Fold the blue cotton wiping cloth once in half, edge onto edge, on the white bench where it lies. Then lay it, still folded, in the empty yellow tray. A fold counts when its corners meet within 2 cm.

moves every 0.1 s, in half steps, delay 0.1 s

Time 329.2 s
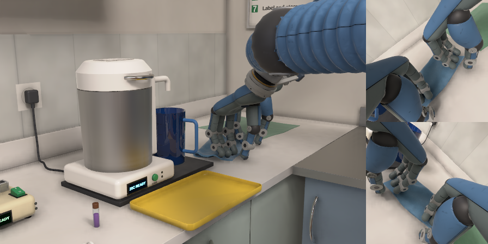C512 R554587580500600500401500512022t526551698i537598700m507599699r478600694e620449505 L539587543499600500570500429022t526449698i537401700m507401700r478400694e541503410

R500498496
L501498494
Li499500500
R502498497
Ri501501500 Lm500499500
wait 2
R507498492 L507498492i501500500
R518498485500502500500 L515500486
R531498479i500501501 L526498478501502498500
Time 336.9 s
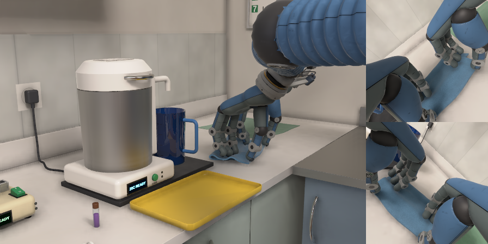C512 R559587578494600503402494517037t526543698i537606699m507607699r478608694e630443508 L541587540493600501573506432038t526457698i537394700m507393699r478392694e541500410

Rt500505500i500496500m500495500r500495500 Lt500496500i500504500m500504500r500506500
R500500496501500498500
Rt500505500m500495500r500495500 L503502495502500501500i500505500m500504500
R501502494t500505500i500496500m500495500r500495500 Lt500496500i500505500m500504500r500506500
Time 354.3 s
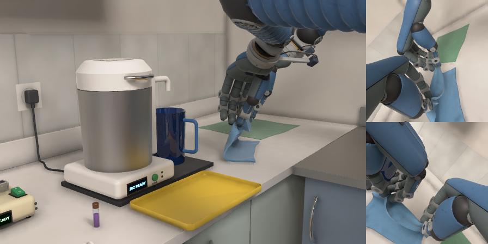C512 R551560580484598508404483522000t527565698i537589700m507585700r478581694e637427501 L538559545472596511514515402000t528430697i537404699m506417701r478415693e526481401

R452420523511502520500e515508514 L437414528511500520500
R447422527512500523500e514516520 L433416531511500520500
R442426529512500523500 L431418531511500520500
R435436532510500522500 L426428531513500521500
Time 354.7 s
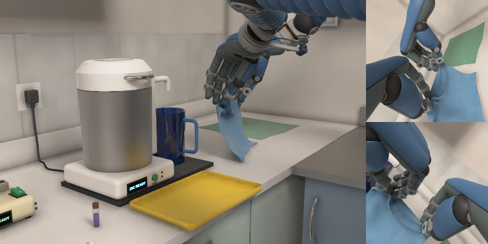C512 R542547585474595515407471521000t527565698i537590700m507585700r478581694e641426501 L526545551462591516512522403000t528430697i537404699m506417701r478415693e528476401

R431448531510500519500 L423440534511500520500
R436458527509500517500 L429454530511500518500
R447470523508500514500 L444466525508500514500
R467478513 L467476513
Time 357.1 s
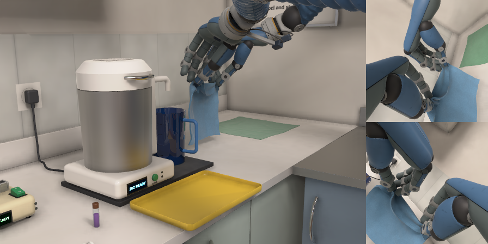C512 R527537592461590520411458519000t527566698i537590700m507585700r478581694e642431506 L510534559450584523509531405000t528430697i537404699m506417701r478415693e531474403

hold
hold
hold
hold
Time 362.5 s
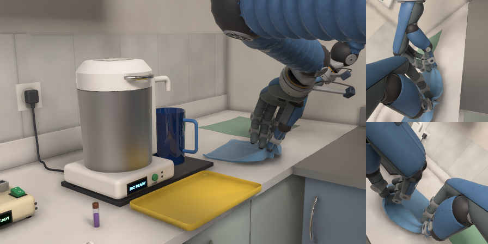C512 R575579567485598508404483523000t527565698i537590700m507585700r478581694e657429510 L562579532473595513501514401000t528430697i537404699m506417701r478414693e523488400

R503492495t500484499i500516499m500522501r499529502 L496494486t499521501i500489501m501473502r500480500
R505492496t500476500i500518500m500519500r500523501 L495494485t498532502i500486501m501479499r501484499
Rt500471501i500520501m500515500r501513499 L495494485t499529502i500488501m501486498r500489499
R505494496t499484500i500509500m500509499r501507498 L495494485t499515500m500492497r500491500
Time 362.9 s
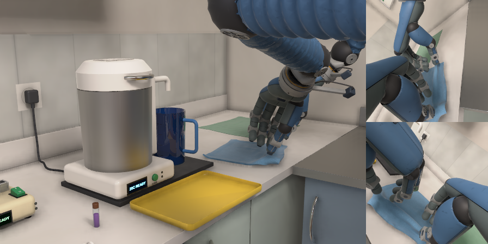C512 R576578567485598508404483523036t527544698i537608700m507605700r478606695e658428510 L561579530472595513501514401039t527457698i537390700m507395700r479395693e522488398

R505494496t500494500i500503500m500506500 L496494486t500504500i500499500m500494500
L496494486
L497494489
R502494497t500501500
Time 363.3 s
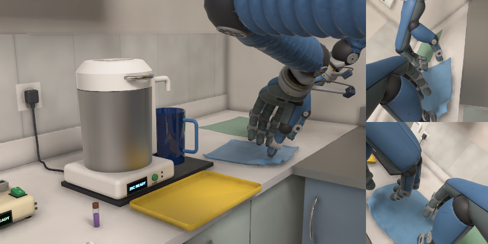C512 R576578567485598508404483523047t527538698i537611700m507611699r478611694e658428509 L560578529472595513501514401046t526461698i537389700m507389700r478389693e520487397

hold
hold
hold
R494476499 L493476500
R487460502 L486460504501496498500
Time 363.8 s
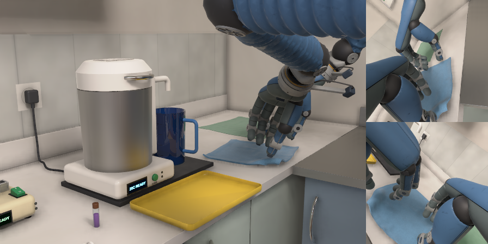C512 R576578567485598508404483523046t527539698i537611700m507611699r478611694e658428509 L560578529473595513501514401046t526461698i537389700m507389700r478388693e520487397

R480458507499500497500 L477458507500486496500
R479472508499500495500 L473472507501476491500e517508515
R478492510497500494500 L472490509500468488500e520524517
R477502512497500494500 L471498511501466487500
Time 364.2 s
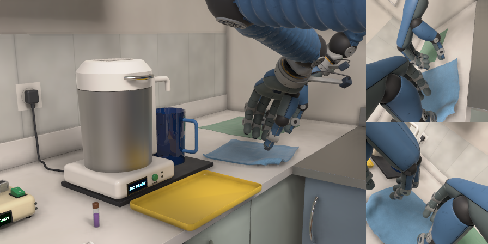C512 R573572568486599507404485523046t527539698i537611700m507611699r478611694e653425506 L556573530475596510510513401046t526461698i537389700m507389700r478388693e521485398

R477504512497500494500 L472502509501464487500
R476502509497500494500 L472502509501464487500
R479500508498502492500 L473500507501464487500
R479502508500502493500 L471502506501464487500
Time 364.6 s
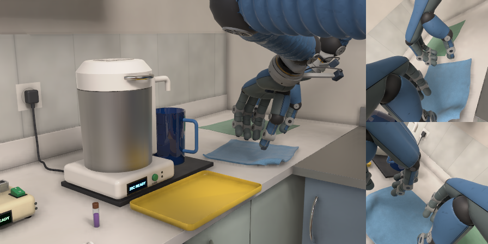C512 R570574571490599504403490523046t527539698i537611700m507611699r478611694e644427504 L552574532481598505531511406046t526461698i537389700m507389700r478388693e524487400

R479504508499502495500 L470502508501464487500
R478504510499500495500 L470504508500462488500e537530524
R479504508497500494500 L472504509500462488500
R479504508498500492500 L471504506500464488500
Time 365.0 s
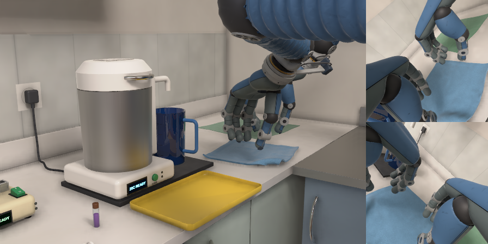C512 R566575573494600503403494524046t527539698i537611700m507611699r478611694e636430502 L547575534489599502551507415046t526461698i537389700m507389700r478388693e528490403

R477502507 L471502506502464489500
R479502508500500493500 L472500504502466489500
R482500508499500495500 L475502504502470489500
R485502505 L482500503502476492500
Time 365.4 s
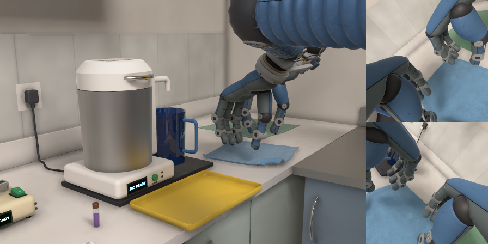C512 R563576574498600501403498524046t527539698i537611700m507611699r478611694e631433501 L543576535496600500567503426046t526461698i537389700m507389700r478388693e532492405

L488500500502484497500
hold
hold
hold
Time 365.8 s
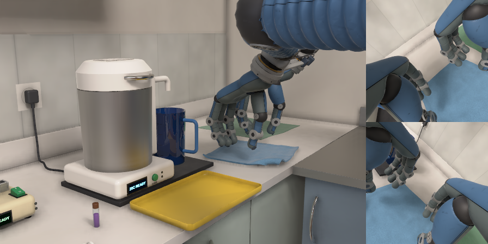C512 R561577576500600500403500523046t527539698i537611700m507611699r478611694e627435500 L541577536500600500575500434046t526461698i537389700m507389700r478388693e534492406

hold
hold
R504506498500502500500 L502506497500502500500
R508524498500504500500 L504524498500504500500
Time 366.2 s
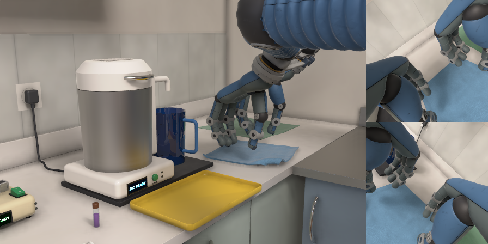C512 R561577576500600500403500524046t527539698i537611700m507611699r478611694e627435500 L541577536499600500575501434046t526461698i537389700m507389700r478388693e534492407

R513540498 L505542499
R513550498500504500500 L505552499500504500500
R508544498 L504544498
R505528496 L500528496
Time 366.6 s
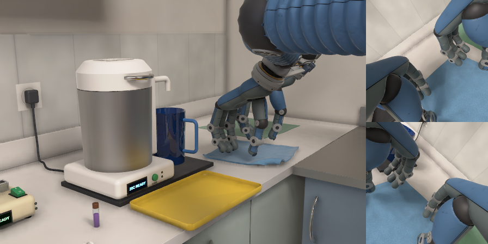C512 R563584576500600500403500526046t527539698i537611700m507611699r478611694e629439504 L542584537500600500573500432046t526461698i537389700m507389700r478388693e536496407

R501514494 L501514494
R501504494 L501506494
R502502497
L500502496
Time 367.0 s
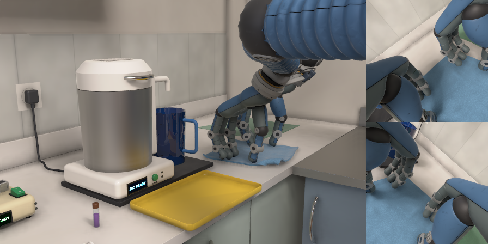C512 R563587575500600500403500526046t527539698i537611700m507611699r478611694e629440505 L542587536499600500573500432046t527461698i537389700m507389700r478388693e535497407

R501500498
hold
hold
Rt500504500i500495500m500495500r500495500 Lt500493500i500505500m500505500r500504500
R502500497
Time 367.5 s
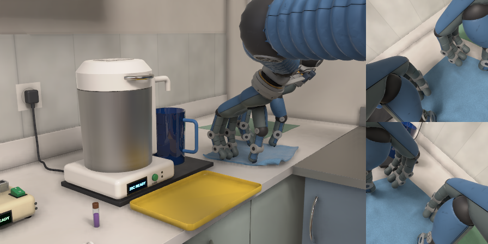C512 R563587576500600500403500526046t527539698i537611700m507611699r478611694e629440506 L541587536499600500573500432046t527461698i537389700m507389700r478388693e536497407

R502502497i500495500 L502502497i500505500m500506500r500504500
Rt500503500i500495500m500495500r500495500 Lt500495500i500505500m500505500r500504500
Rt500503500i500495500 Lt500495500i500505500m500505500r500504500
Rt500504500i500494500m500495500r500495500 Li500505500m500505500r500504500
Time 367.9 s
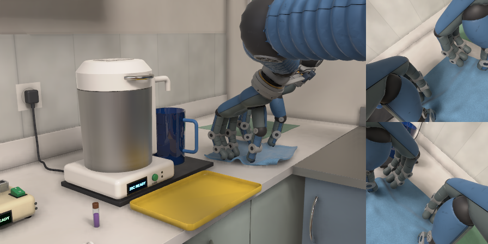C512 R563587576500600500403500526036t527543698i537604700m507604699r478605694e629440506 L541587537499600500573500432032t526454698i537396700m507396700r478394693e536497407

Rt500504500i500494500m500495500r500495500 Lt500495500i500505500m500505500r500504500
Rt500504500i500494500m500495500 Lt500495500i500505500m500505500r500504500
Rt500504500i500494500m500495500r500495500 Lt500495500i500506500m500505500r500504500
Rt500504500i500494500m500495500r500495500 Lt500494500i500506500m500505500r500504500
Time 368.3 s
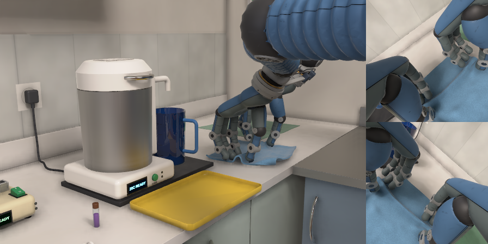C512 R563587576500600500403500526027t527546698i537598700m507599699r478599694e629440506 L542587537500600500573500432022t526450698i537401700m507402700r478398693e536497407

Rt500504500i500494499m500495500 Lt500494500i500506500m500505500r500504500
R504504498t500505500i500493499m500495500r500495500 Lt500494500i500506500m500505500r500504500
Rt500505500i500494500m500495500r500495500 Lt500494500i500506500m500505500r500504500
R504502498t500505500m500495500 Lt500494500i500507500m500505500r500504500
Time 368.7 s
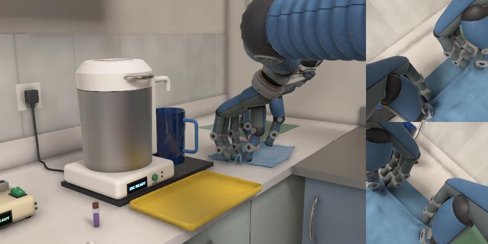C512 R563587575500600500403500526015t527551698i537591700m507592699r478593694e629440506 L542587537500600500573500432008t526443699i537408700m507408700r478404693e536497407

Rt500505500i500495500m500495500r500495500 Lt500494499i500507499m500505499r500504500
R504502498t500505500i500493499m500495500r500495500 L500504493t500493499i500508499m500506500r500504500
Rt500506500i500493499m500495500 Lt501497499i500503499m500505500r500504500
Rt500506500i500494500m500495500r500495500 Li500503499m500505500r500504500
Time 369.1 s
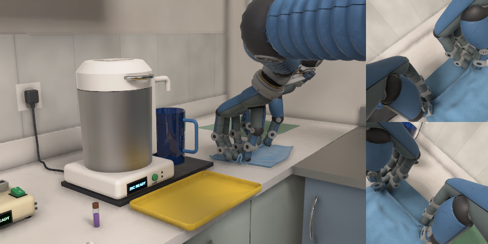C512 R563587575500600500403500526006t527555698i537586700m507587700r478588694e629440506 L542587537500600500573501432001t526440699i537412701m507413700r478408693e536497407

Rt500502500m500495500r500495500 L500502493t501496498i500505498m500501499r500507500
Rt500505499i499497499m500499500 Lt501487496i499510497m500503498r500509500
R504502498t501514496i499492497m500496498r500497500 Lt502478493i499514495m500505497
Rt502523493i499489496m500494497 L500504493t503472491i499517494m500507497
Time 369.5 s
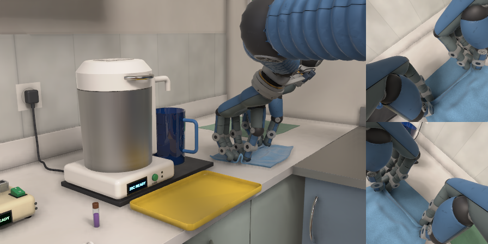C512 R563587575500600500403500526001t527556699i537581700m507584700r478582694e629440505 L542587537500600500573501432000t526440698i537413701m507415700r478417694e536497407

Rt502530490i499486494m500493496 Lt503473491
L500502493
L500502496
Rm501495498 Li498518494
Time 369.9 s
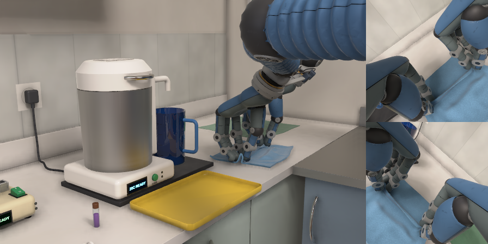C512 R563587575500600500403500526000t526557699i537579699m507581698r478581694e629440505 L542587537499600501573501432000t526438698i538413701m507416700r478420693e536497407

hold
R502502497
L500504496m501507496
Lt503473490
L500502496i499517493
R502502497
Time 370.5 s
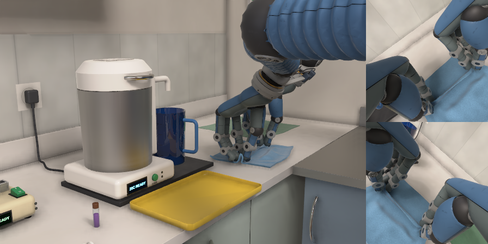C512 R563587575500600500403500526000t526557699i537579699m507581699r478581694e629440505 L542587537499600500573501432000t526439699i538414701m507416699r478420693e536497408

L502502497
hold
Lt503473491
R501502494
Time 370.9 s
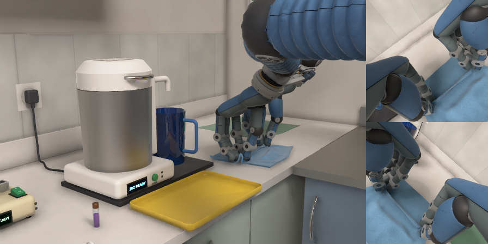C512 R563587575500600500403500526000t526557699i537579699m507581699r478581694e629440505 L542587537499600500573501432000t526438698i538414701m507416700r478420693e536497408

hold
L502502497
Li498518493
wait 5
R500482496 L502482497
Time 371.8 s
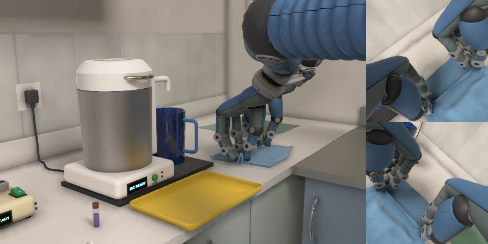C512 R563587575500600500403500526000t526557699i537579699m507581699r478581694e629440505 L542587537499600500573501432000t526438699i538413701m507415700r478420693e537497408

R500462496 L502462497
R500442496 L502442497
R501432494 L501434494
R501448494 L501448494
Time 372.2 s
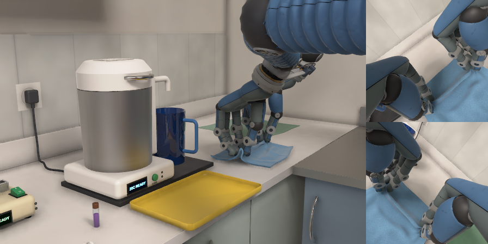C512 R563582575500600500403500526000t526557699i537579699m507581699r478581694e630437504 L542582538499600500573501432000t526438699i538413701m507415700r478420693e536494408

hold
R501490498
hold
hold
